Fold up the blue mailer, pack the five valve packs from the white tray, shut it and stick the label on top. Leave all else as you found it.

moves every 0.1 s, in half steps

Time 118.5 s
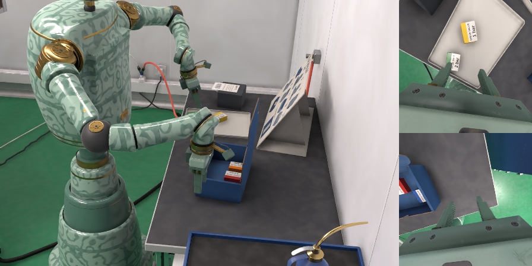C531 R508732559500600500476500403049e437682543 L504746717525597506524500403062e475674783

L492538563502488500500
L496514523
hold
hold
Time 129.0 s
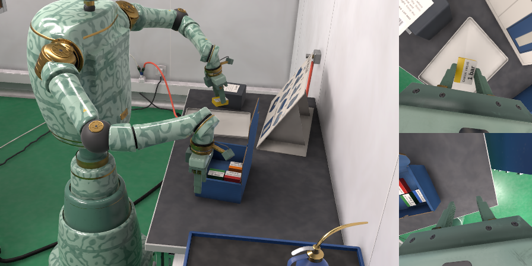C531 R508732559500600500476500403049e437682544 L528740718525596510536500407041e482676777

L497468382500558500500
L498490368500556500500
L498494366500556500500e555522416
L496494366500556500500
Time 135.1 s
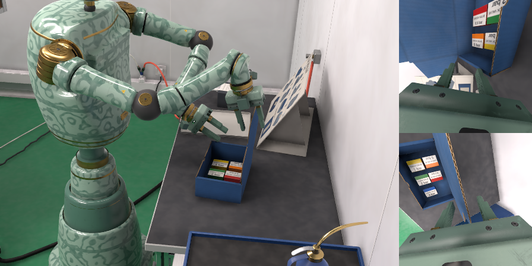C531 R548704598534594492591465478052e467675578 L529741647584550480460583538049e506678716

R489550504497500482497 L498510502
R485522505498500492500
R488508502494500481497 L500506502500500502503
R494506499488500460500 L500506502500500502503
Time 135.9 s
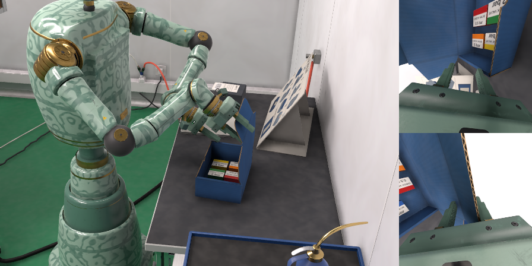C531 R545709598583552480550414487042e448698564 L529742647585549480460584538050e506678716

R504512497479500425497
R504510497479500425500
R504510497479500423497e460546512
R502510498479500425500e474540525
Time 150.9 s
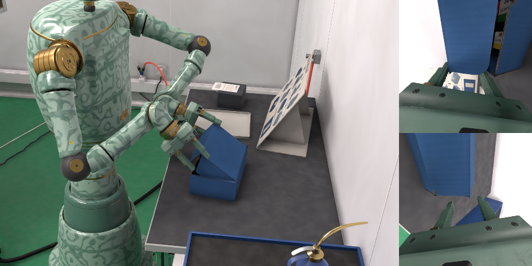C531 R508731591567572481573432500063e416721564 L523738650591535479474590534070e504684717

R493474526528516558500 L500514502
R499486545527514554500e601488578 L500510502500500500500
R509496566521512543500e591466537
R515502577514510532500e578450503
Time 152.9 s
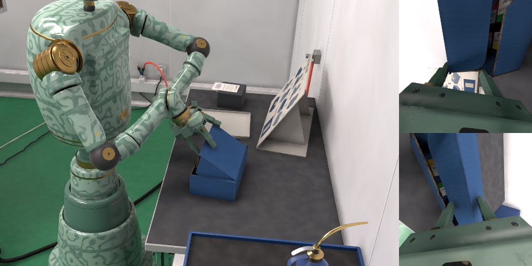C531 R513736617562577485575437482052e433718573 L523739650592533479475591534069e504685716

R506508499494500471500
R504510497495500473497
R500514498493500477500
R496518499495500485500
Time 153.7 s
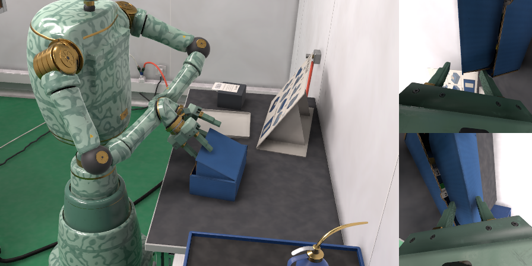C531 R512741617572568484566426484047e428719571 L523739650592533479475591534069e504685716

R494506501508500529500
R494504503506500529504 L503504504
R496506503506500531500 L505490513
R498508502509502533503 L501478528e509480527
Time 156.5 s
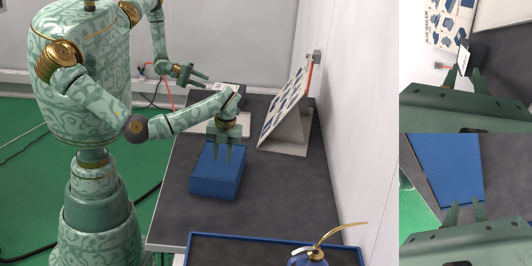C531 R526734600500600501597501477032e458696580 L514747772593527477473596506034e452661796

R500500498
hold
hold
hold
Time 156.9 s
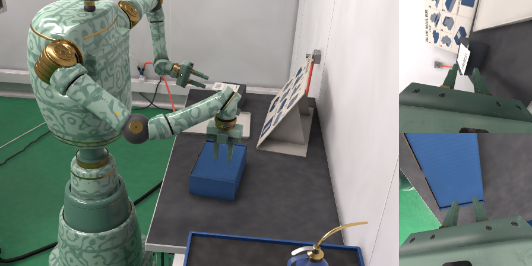C531 R526734600500600500597500477032e458696580 L514747773593527477473596506034e452661796

L500498500
R498498500
hold
L500498498
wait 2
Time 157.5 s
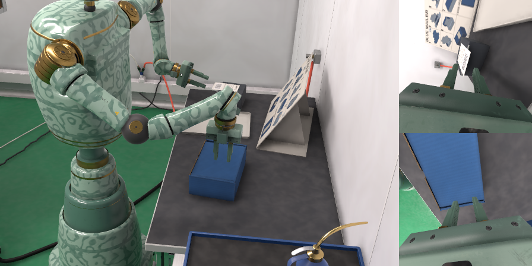C531 R526734600500600500597500477032e458697580 L514747772594527478473596506034e452661796

L522510498498500488492
L544518493495500474488
L555518487495500473500
L548510486494500479500
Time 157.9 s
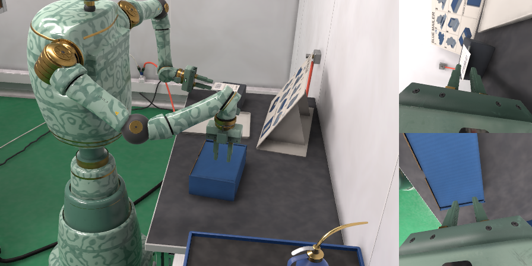C531 R526734600500600500597500477032e458697580 L521750771596514476486599504022e460670792

L529502490
hold
hold
L500500500500500500478
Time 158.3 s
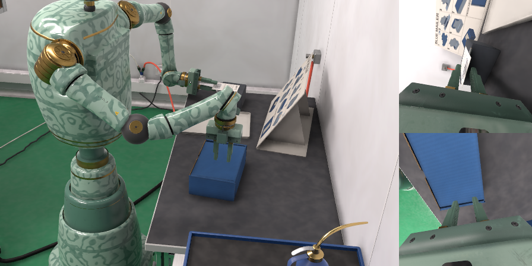C531 R526734600500600500597500477032e458696580 L525750770597509476491600502022e462673791

L500500500
hold
hold
hold
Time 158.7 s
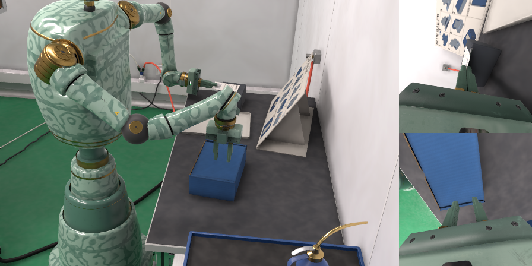C531 R526734600500600500597500477032e458697580 L525749770597508476492600503000e462674791

hold
L499450496
L497404484
L491408445500500500500
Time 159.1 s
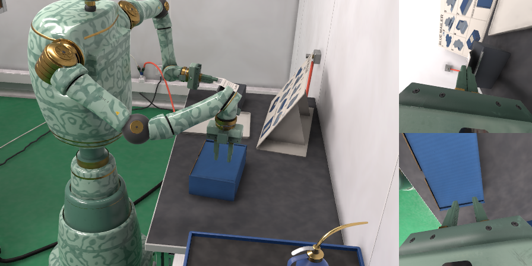C531 R526734600500600500597500477032e458696580 L525740769597509477491600502000e457665794

L489446402
L492476377
L491492371
L489496370500502502500
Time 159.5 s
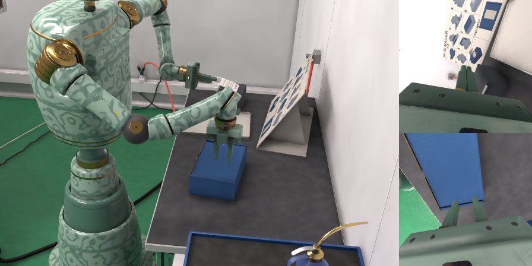C531 R526734600500600500597500477032e458697580 L524734746597509477491600503000e458666794

L487496372
L489498370500500502500e561562455
L489500372e565568445
L489498372e563572435
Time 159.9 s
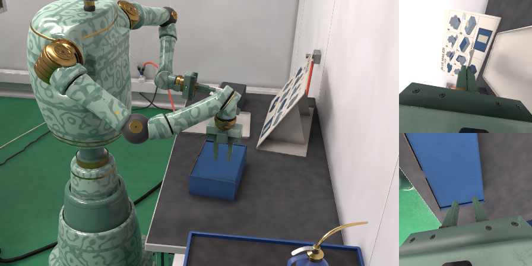C531 R526734600500600500597500477032e458696580 L522733719597511477490599503000e470679785

L487498372498500502500
L489498372
L489500372500500502500
L489500374500500502500e535572399
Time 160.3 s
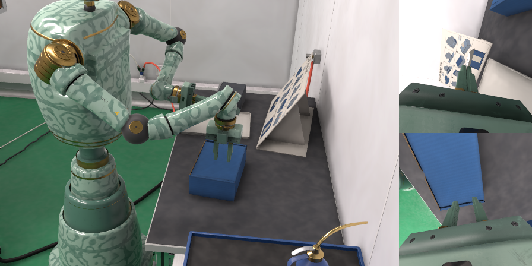C531 R526734600500600500597500477032e458696580 L520733691597511477489599503000e480696768

L489498372e530566392
L489496372500502502500e521560388
L487500372e510554386
L489500372500500502500e503546381
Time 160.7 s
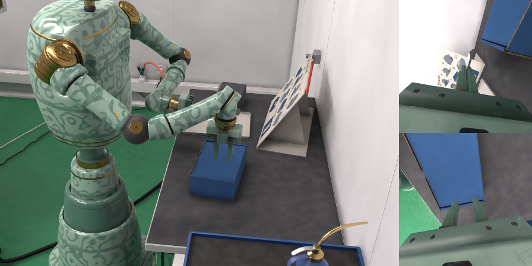C531 R526734600500600500597500477032e458697580 L518733664596513477488599503000e485709744

L489500372e496536378
L489500372500500502500e493526379
L487502374501502504500e489516382
L489520384e482510389
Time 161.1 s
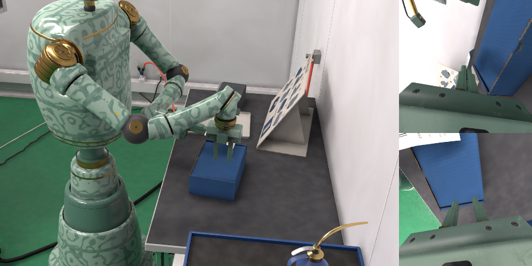C531 R526734600500600500597500477032e458696580 L516733637597514478487599504000e483715718

L491536402e479504402
L495530442
L498512480
hold
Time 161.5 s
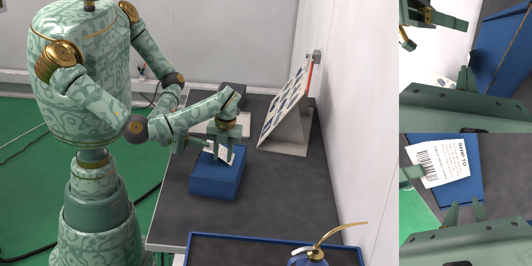C531 R526734600500600500597500477032e458696580 L514738623596514478487599504000e480716704

hold
hold
hold
R509506533500502500500 L500518500499500504500
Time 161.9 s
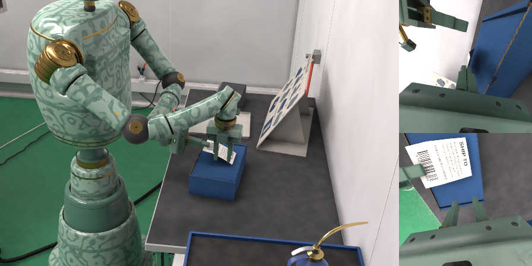C531 R526734600500600500597500477032e458696580 L515738623596514477486599504000e480716704

R519514566 L498534500500502508500
R523528585 L498536502502502510500
R520536580 L498530502502500508500
R510524551 L500516500
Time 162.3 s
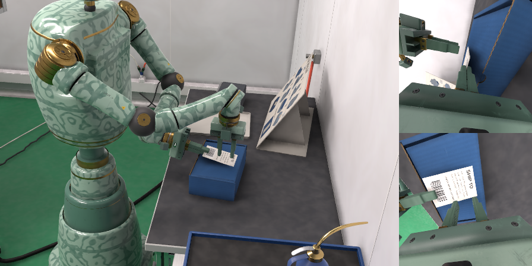C531 R530740615500600501597501476032e462695591 L515745623595520477481598504000e479717704

R503508518 L500506498500500502500
R500500502500502498500
L498498500
hold
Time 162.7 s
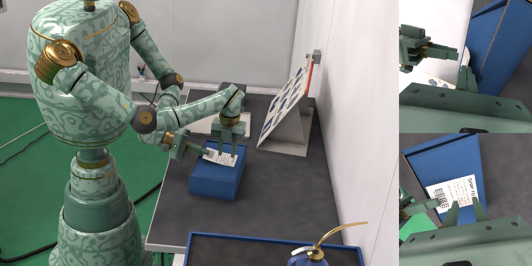C531 R530741617500600500597500476032e463695593 L514746623595521477480598505000e478717704

R500502502
R502520510 L500500500
R504538520
R503540516 L500500500
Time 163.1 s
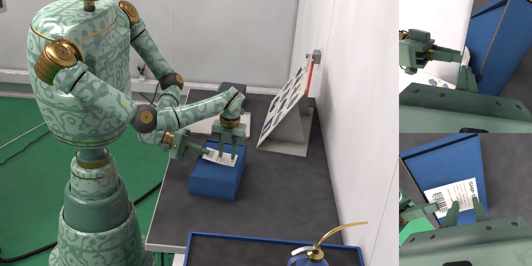C531 R531745619500600500597500476032e463696595 L514746623595521477480598505000e478717704

R499530506 L500498500500500500513
R498518500 L500492500
L500486500500500498512
L496492501500500500500
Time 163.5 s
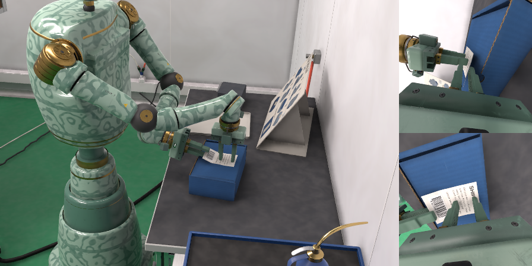C531 R531748620501600500597499476031e463696596 L514745623595521477480598505014e479716704

L494494503
L485496505
L475496507500500500510
L464494513e488512511
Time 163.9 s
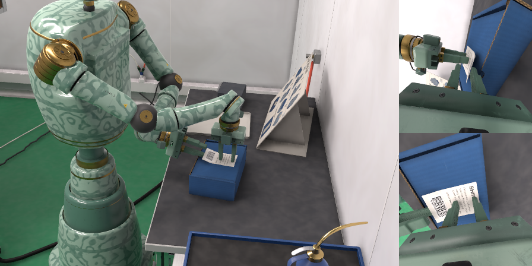C531 R531748620502600500597498476031e462696596 L511744624595521477480598505024e477718705

R496510501 L460488524500500500511e487514519
R490498502 L481478547e501508545
R479486506 L506468570500500500515e516498570
R452486514 L522462590e527486586
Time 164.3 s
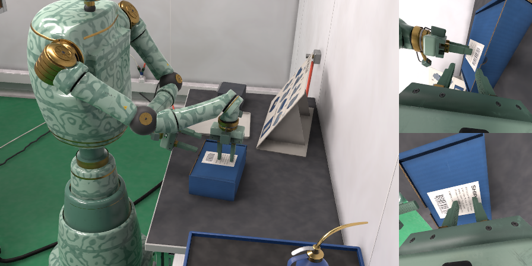C531 R530747621501600500597499476032e461698595 L507740633595522476479598505050e478719714

R432496515 L526460599500498498510e527478597
R447514510 L526466601e524472601
R476524505 L527472605e520464604
R494520501 L529480606500500498500
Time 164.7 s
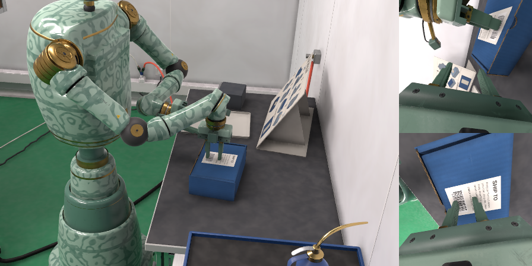C531 R520748623501600501597499476031e455706591 L511733654595521476479598505060e483713735

R498508500 L528484601
R498488500 L519492564
R498462498500498502518
R492428481
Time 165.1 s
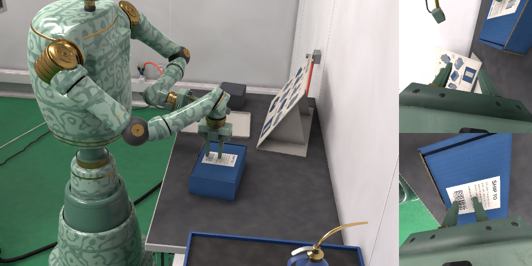C531 R520745623501600500597499476047e456705590 L515731668595521476479598505060e484707750

R486412462500500500513e513458440 L498498500
R481416436e508438405
R475432415e494430387
R466452401 L500500498
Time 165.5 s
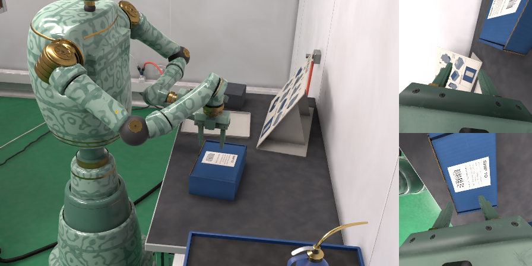C531 R516729611502600500597498476060e456694573 L515731668595521476480598505060e484707750

R463468403
R474482438
R489492478
R500498498500500502500
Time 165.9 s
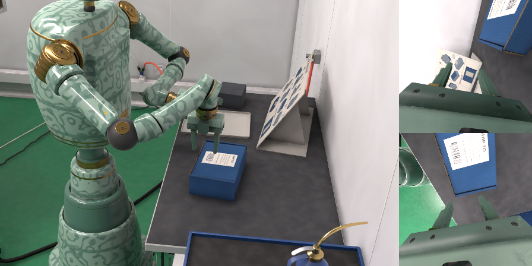C531 R511725598501600500597499476060e451690561 L515731668595521476480598505060e483707749

hold
hold
hold
hold
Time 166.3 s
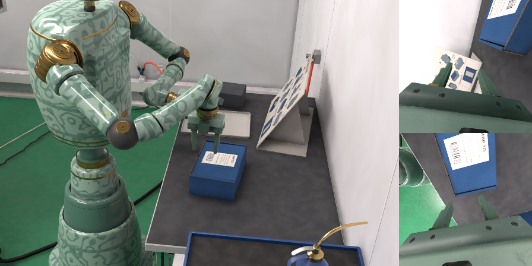C531 R511725598500600500597500476060e451690561 L515731668595521476480598505060e483707749

hold
hold
hold
hold
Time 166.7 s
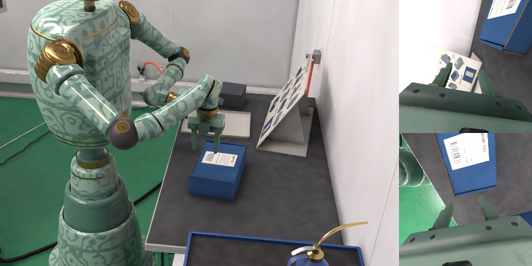C531 R511725598500600500597500476060e451690561 L515731668595521476480598505060e483707749

hold
hold
hold
hold
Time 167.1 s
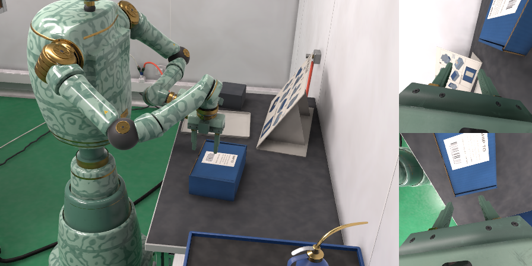C531 R511725598500600500597500476060e451690561 L515731668595521476480598505060e483707749

done
